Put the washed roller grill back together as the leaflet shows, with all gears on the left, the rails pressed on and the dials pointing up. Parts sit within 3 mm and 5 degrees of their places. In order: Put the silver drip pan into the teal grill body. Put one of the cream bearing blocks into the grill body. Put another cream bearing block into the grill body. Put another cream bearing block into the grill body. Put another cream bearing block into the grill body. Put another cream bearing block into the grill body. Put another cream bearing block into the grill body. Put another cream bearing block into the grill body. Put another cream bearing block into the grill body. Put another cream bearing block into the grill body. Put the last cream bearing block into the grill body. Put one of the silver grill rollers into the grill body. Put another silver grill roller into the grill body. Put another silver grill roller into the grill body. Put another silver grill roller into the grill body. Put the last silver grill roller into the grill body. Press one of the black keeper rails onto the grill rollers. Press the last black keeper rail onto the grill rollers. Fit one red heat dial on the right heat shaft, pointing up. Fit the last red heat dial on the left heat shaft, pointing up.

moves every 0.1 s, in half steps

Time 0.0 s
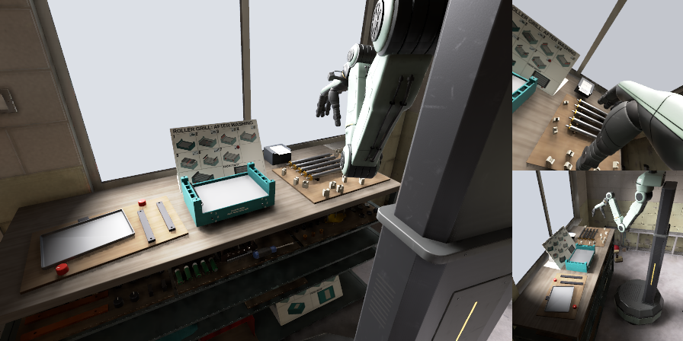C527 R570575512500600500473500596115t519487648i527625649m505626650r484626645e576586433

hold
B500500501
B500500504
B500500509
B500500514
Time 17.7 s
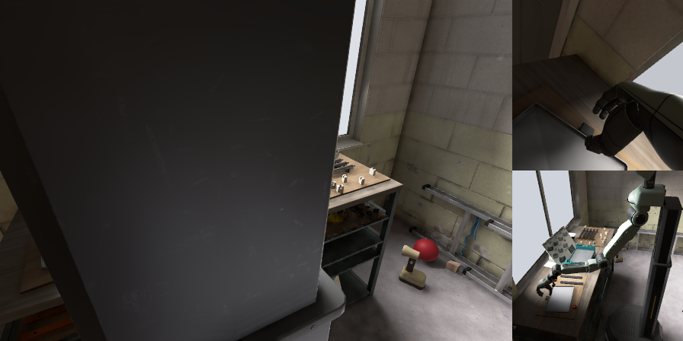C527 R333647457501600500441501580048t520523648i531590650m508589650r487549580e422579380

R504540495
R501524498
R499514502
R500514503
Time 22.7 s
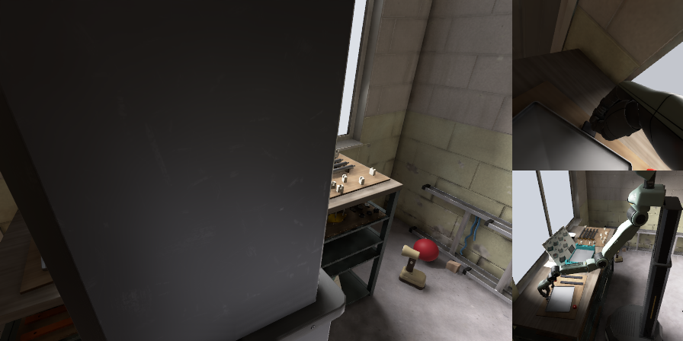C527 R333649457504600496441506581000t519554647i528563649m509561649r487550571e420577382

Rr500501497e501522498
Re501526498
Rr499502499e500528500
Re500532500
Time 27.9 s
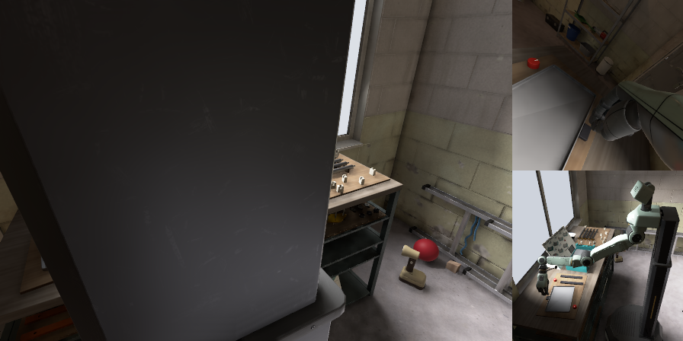C527 R334642454500600501419500442000t520554647i530563649m509561649r486552567e411581411

hold
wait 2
Rt502522490i498488495
Rt501510496i500506502m497483486
Rt499477505i498531505m497482469r500498503
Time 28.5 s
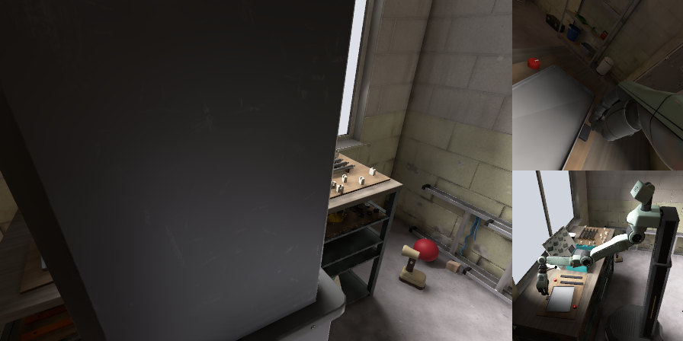C527 R334642454500600500419500442000t521553647i530567651m508557645r486552568e411581411

Rt496446503i491555501m498487452r500499506
Rt496441500i493543499m500501455r500497509
Rt501460496i494529494m502508475r500497508
Rt502481496i496512496r500499506
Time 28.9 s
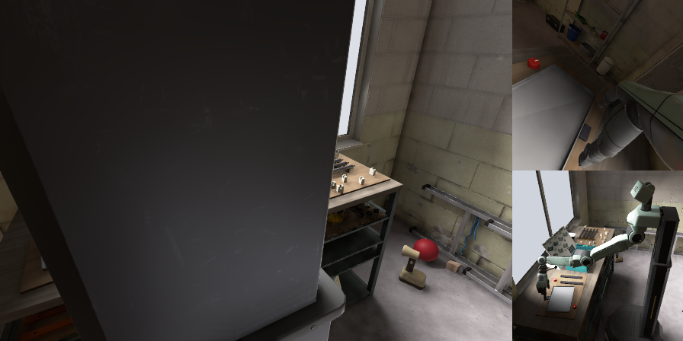C527 R334642454500600500419500442073t519493649i522619651m507551591r487548578e411581411

Rt502491498m501502497r500500503
Rt500496499
Rm500501500
Rt500506501i499500500
R502502501t500509501i500496500
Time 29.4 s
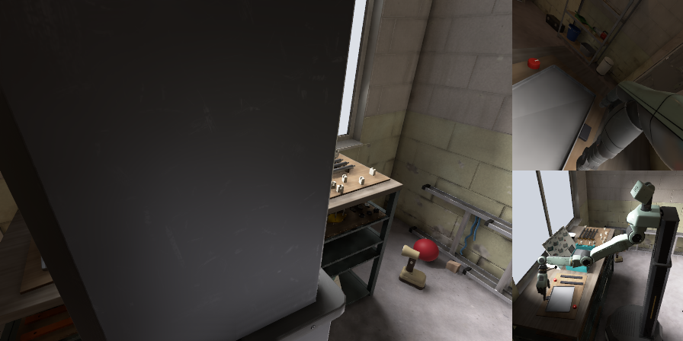C527 R334642454500600500419500442076t520491648i519620650m508553590r486548580e411581411

R502504501t500511501i500493500
R502508501t500511500i500491500
R500510500t500511500i500491500
R499510502t500510500i500490500
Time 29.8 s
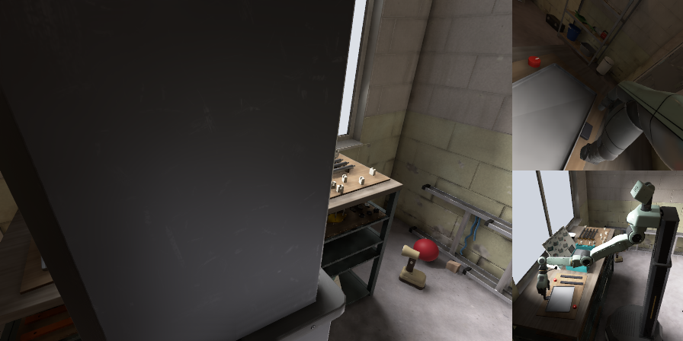C527 R335644454500600500419500442056t520505649i520608650m508553590r486548580e411581411

R498510499t500509497i500490496
R500512500t500510490i500490490
R500512500t501511484i501491486
R500512500t502508484i502491485
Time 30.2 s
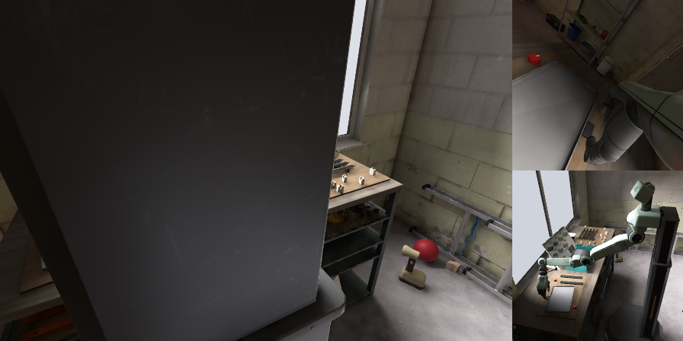C527 R334647454500600500419500442033t521520635i521593637m508553590r486548580e411580411

R500512500i501496492
R500508500t501502496i501498496
R500506500
hold
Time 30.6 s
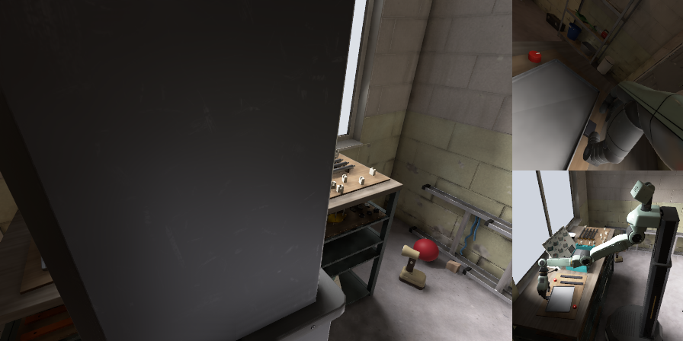C527 R335649454500600500419500442029t522523629i522589631m508553590r486548580e411580411

hold
hold
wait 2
R499506502
R500514503
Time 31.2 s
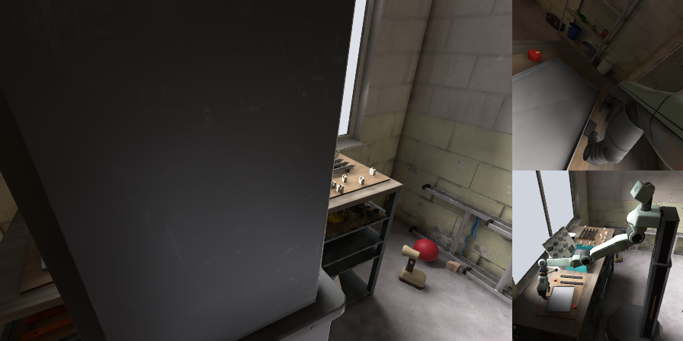C527 R334649454500600500419500442028t522523629i522589631m508553590r486548580e411579412

R500520503
R499524504
R499520504
R499514504
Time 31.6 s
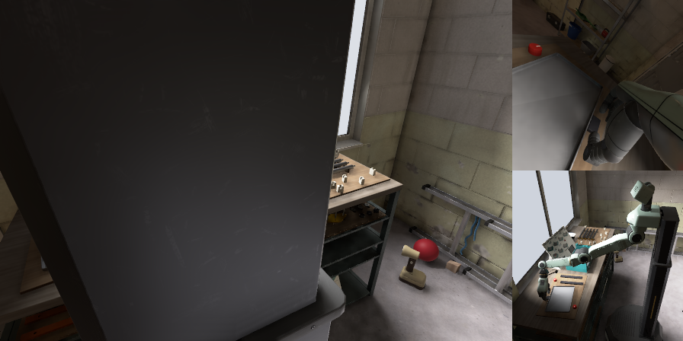C527 R334654455500600500419500442028t522523629i522589631m508553590r486548580e409574414

R497512503e486450517
R502510501501500498500e483438520
R503506500
hold
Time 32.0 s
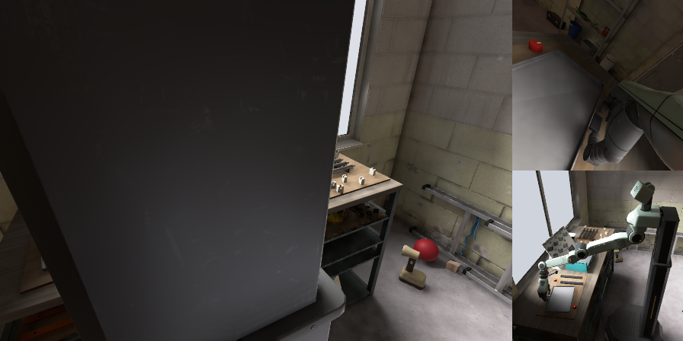C527 R335656455501600501419501442028t522523629i522589631m508553590r486548580e406564417

hold
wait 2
Re495476506
hold
Re495484506
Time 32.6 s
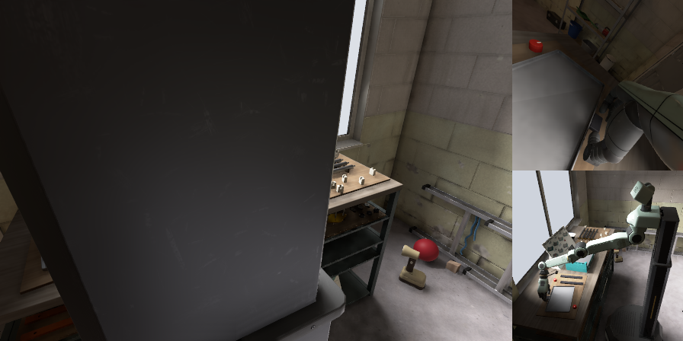C527 R335656455500600501419501442028t522523629i522589631m508553590r486548580e406561418

hold
hold
hold
hold
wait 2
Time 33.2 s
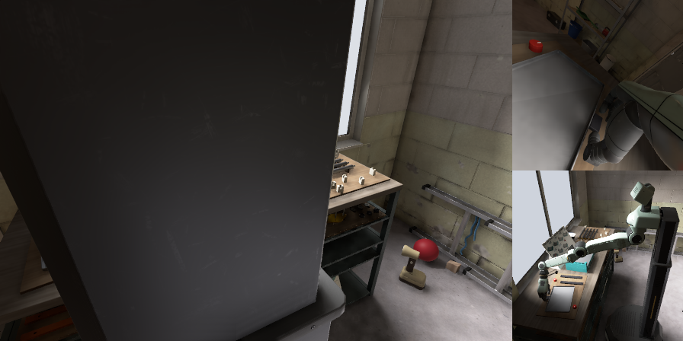C527 R335656455501600501419501442028t522523629i522589631m508553590r486548580e405560419

R499498502
R496494502
R495492503499500502500e503516497
R493488505
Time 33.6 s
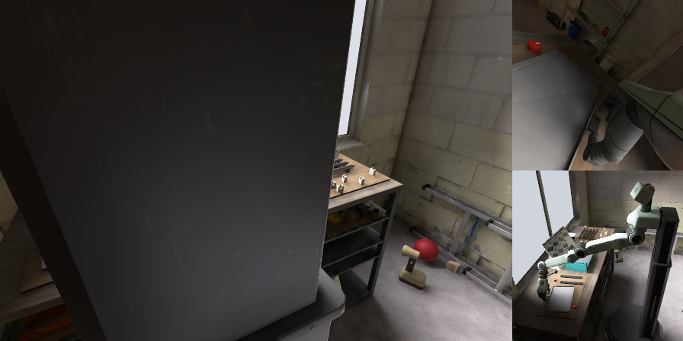C527 R334655456500600501419500442028t522523629i522589631m508553590r486548580e406562418

R496488505e505524494
R495484503e505528491
R497484500e505530491
R496480502e507530492
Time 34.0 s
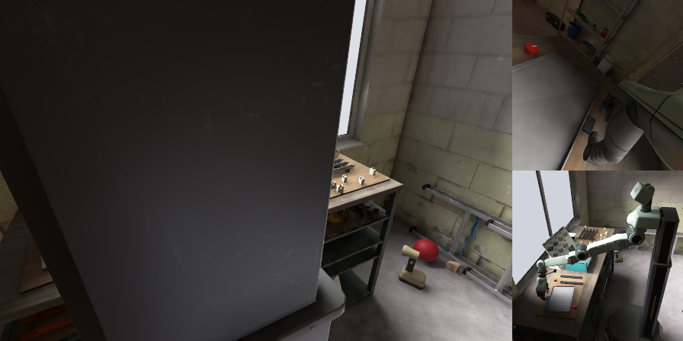C527 R333652457500600500419500442028t522523629i522589631m508553590r486548580e407568416

R498482499
R500482497
R503482497
R503480497
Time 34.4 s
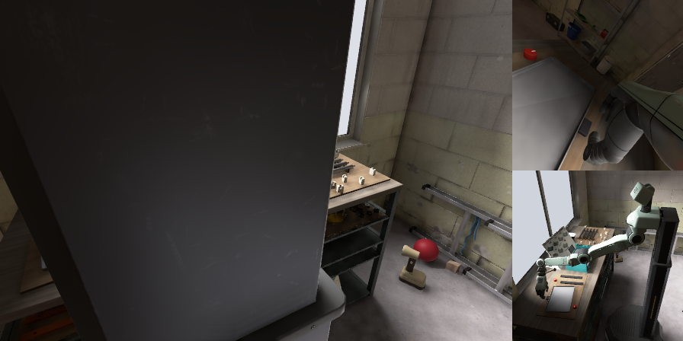C527 R332647456500600500419500442028t522523629i522589631m508553590r486548580e409575414

R505482497
R507486495
R504488495
R504492495
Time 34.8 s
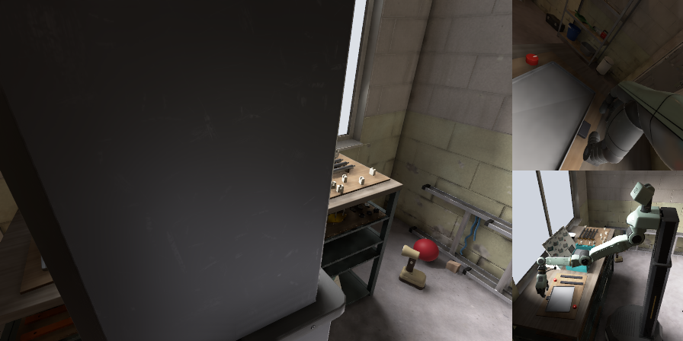C527 R333644455500600500419500442028t522523629i522589631m508553590r486548580e410580412

R503494497
hold
hold
hold
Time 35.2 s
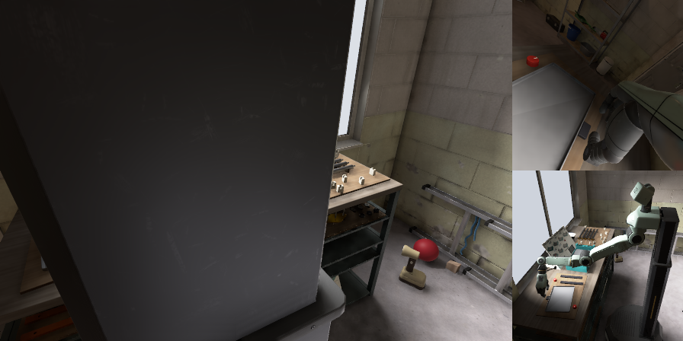C527 R334643455500600500419500442028t522523629i522589631m508553590r486548580e410581412

R500508500e499506502
R500524500e500522500
R500538500e500534500
R500544500e500538500
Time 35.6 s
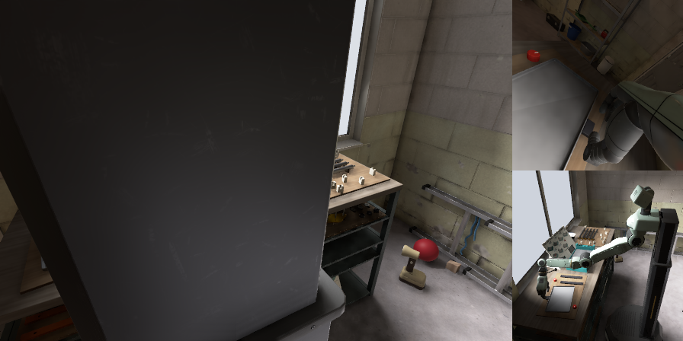C527 R334650455500600500419500442028t522523629i522589631m508553590r486548580e410585412

R500540500e500538500
R500526500e500536500
R500510500
hold
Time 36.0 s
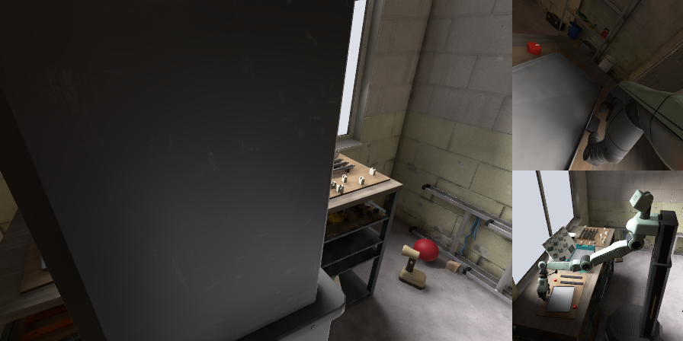C527 R334654455500600500419500442028t522523629i522589631m508553590r486548580e410592412

hold
hold
hold
R500504500
R501506498
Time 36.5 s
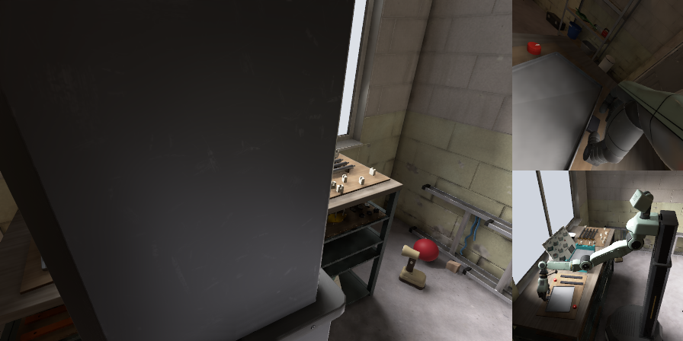C527 R334655455500600500419500442028t522523629i522589631m508553590r486548580e410591412

R500508500
R500510500
R500510500
R500510500
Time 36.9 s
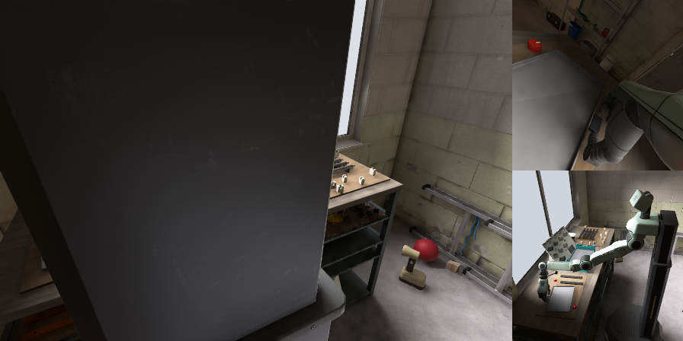C527 R334657455500600500419500442028t522523629i522589631m508553590r486548580e410591412

R499510502
R497512500
R500510500
R500508500
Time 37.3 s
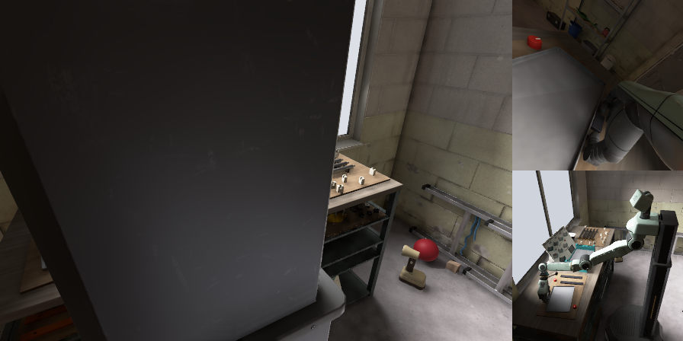C527 R334659455500600500419500442028t522523629i522589631m508553590r486548580e410590413

hold
hold
R500504500i500498500
R500506500t500504500i500495500
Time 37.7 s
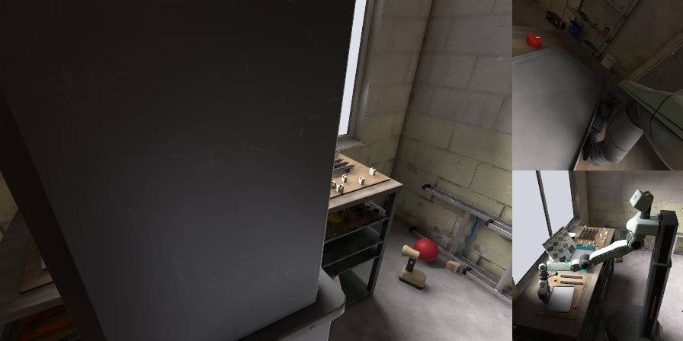C527 R333660455500600500419500442028t522523629i522588630m508553590r486548580e410590413

hold
R503506500501500498500t500504500i501495501
Rt500504500i501496501
Ri501496501
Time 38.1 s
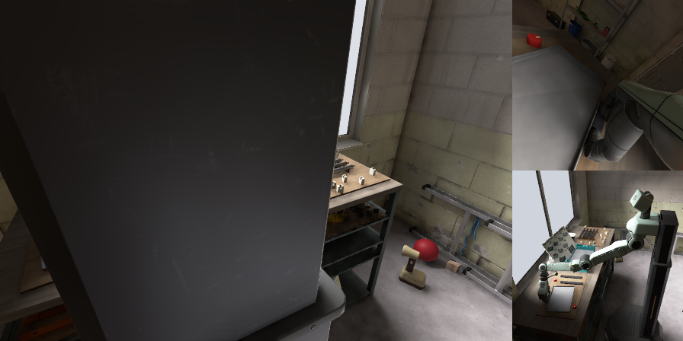C527 R333660455500600501419500442020t522529629i523582630m508553590r486548580e410590413

Rt500503500i500495501
Rt500501499i500497499m500500499
R503506503t501510496i501490496m500500497r500500497
Rt502518493i503483492m500500496r500500496
Rt502520492i503481491m500500496
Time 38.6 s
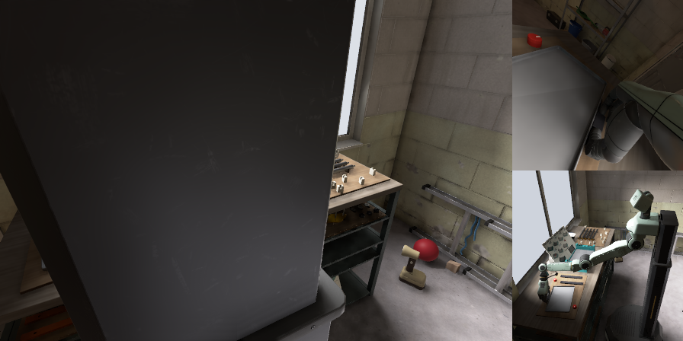C527 R334660455500600501419500442017t522531628i523580629m508553587r486548577e410590413

R501504498t502521492i504480491m500500496r500500497
Ri504479491m500500496r500500497
Rm500500496r500500497
Rm500500496r500501497
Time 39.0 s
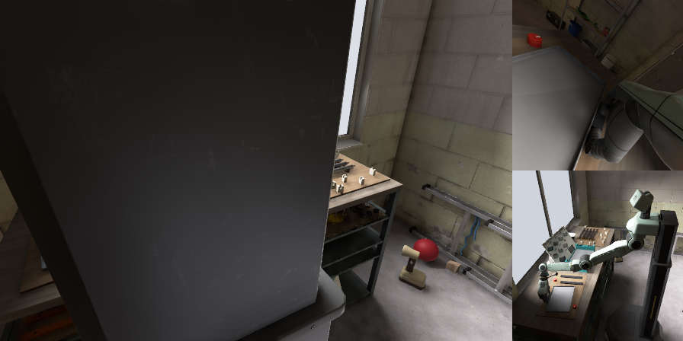C527 R334660455500600501419500442016t523531628i524580630m508553582r487548573e410590413

R501504498m500500496r500501497
R501502498
R501498498m500501497r500501497
R501494498
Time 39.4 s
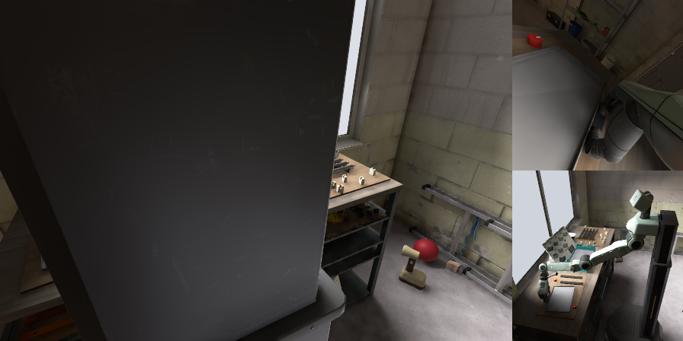C527 R334660455500600500419500442016t523531629i524580630m508553577r486550570e410591412

R500490500
R499486502r500502499
R499486502
R500486500
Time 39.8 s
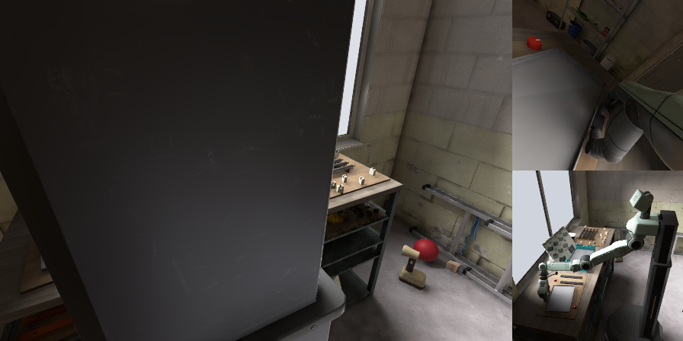C527 R334658455500600501419500442016t523532629i524580630m508554576r486552568e410591412

R502486501
R502488501
R500490500
hold
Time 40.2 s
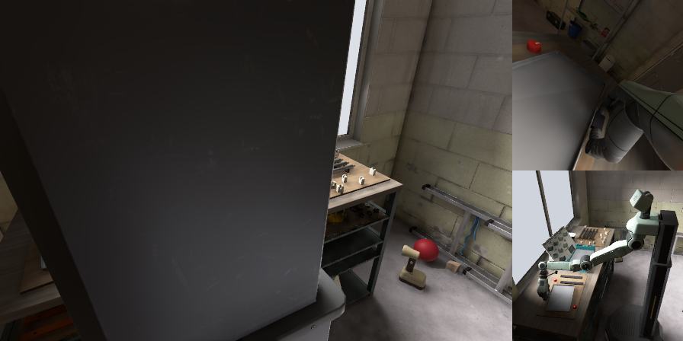C527 R334655455500600501419500442017t523531629i524580630m508554576r486552568e410592412

hold
hold
hold
R500494500
R500482500e499480502
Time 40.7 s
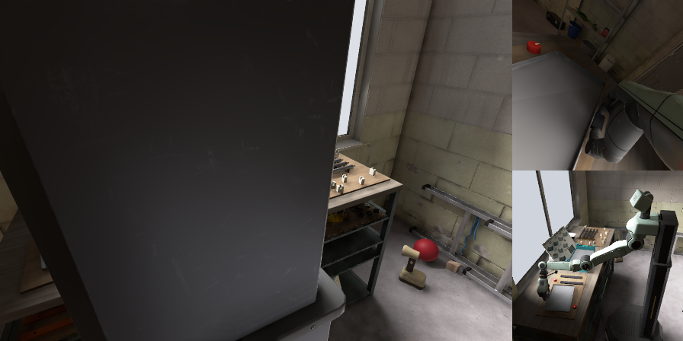C527 R334654455500600501419500442017t523531629i524580630m508554576r486552568e410592412

R500464500e499462502
R501452498e499454502
R501446498e500456500
R500450500e499456502
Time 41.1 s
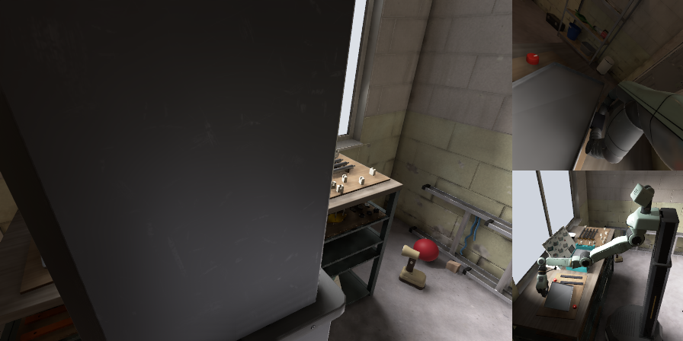C527 R334643455500600501419500442016t522532629i524580630m508554576r486552568e410583412

R500456500498500499500e499456502
R500464500e499458502
R502478501e499464502
hold
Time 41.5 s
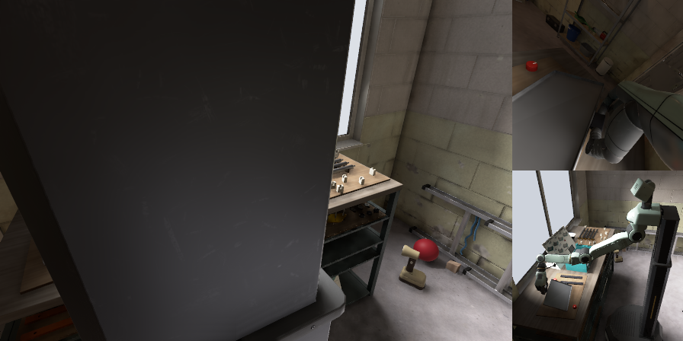C527 R334637455500600501419501442016t522531629i524580630m508554576r486552568e410574412

hold
hold
hold
hold
R501492498e500492500
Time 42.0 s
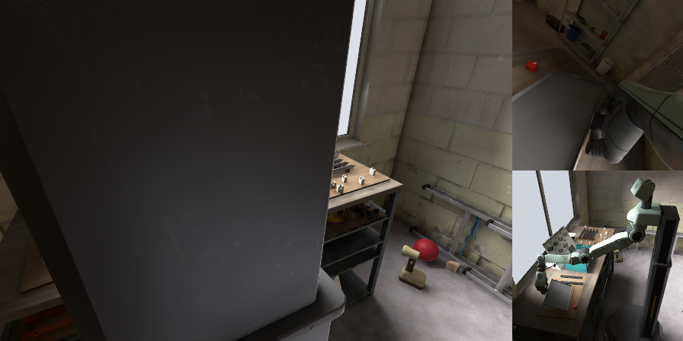C527 R334638455500600500419501442016t522531629i524580630m508554576r486552568e410574412

R500480500e500478500
R500466500e500468500
R501452498e500464500
R501452498e500462500
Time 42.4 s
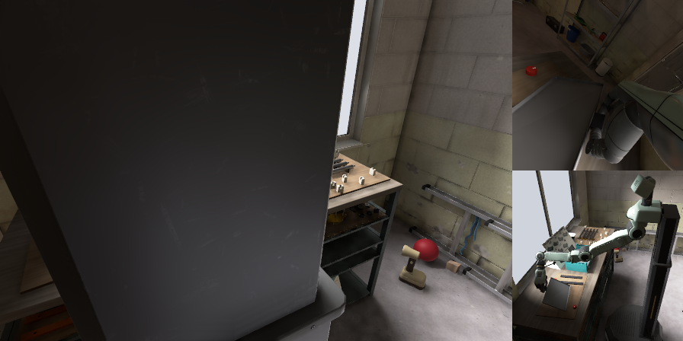C527 R334631455500600501419500442017t522531629i524580630m508554576r486552568e410569412

R500460500e500460500
R500466500e500460500
R500464500e500460500
R500460500e500460500
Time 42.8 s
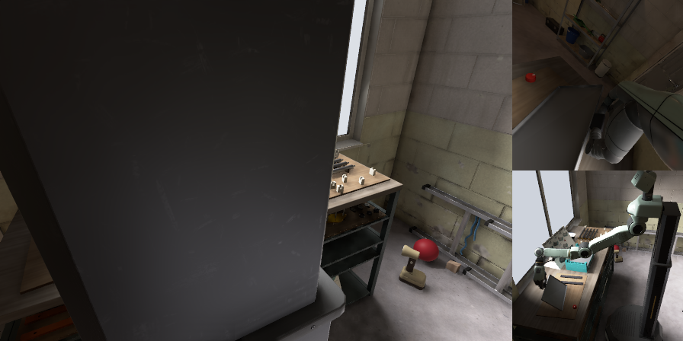C527 R334622455500600500419500442017t522531629i524580631m508554576r486552568e410560412

R501462498e500462500
R501470498e500460500
R500484500e499468502
hold
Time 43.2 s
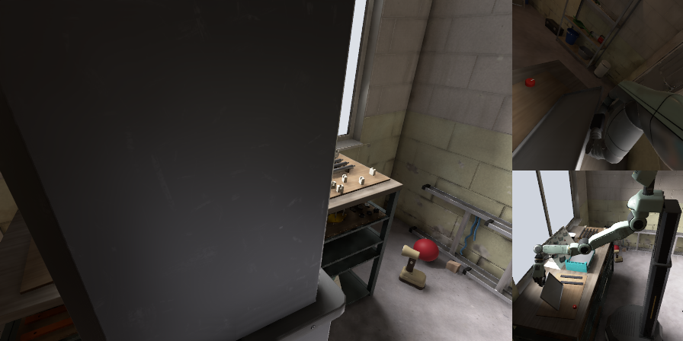C527 R334616455500600501419500442017t522531629i524580631m508554576r486552568e410553412

hold
hold
hold
hold
